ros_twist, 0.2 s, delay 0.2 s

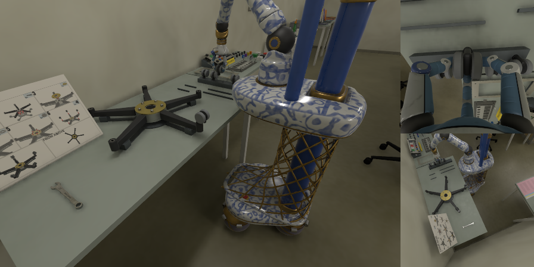R 465 -217 912, 1 -1 -100, 84 -55 1, 34, tips 0 -31 145, 27 17 145, -11 7 144. Base. Camera -193 917 1296, 50 -66 -56, -81 -58 -3

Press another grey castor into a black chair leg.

twist: {linear: {x: -0.012, y: 0.214, z: 0.043}, angular: {x: 0.02, y: -0.01, z: -0.20}}
gripper: {position: 0.020}
thumb: {thumb_x: 0.000, thumb_y: 0.000, thumb_z: 0.000}
index: {index_x: 0.004, index_y: -0.007, index_z: -0.004}
middle: {middle_x: 0.000, middle_y: 0.000, middle_z: 0.000}
cmd_vel: {linear: {x: 0.000, y: 0.000}, angular: {z: 0.00}}
